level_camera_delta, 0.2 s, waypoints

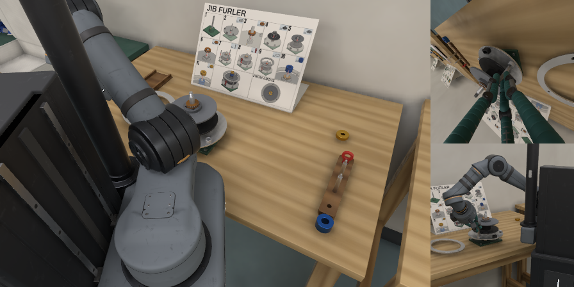R -197 524 679, 74 68 -2, -68 74 0, 12. Base. Camera 631, -4 70 71, 100 6 0

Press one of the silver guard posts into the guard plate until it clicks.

R499507501500500500497 B500500500
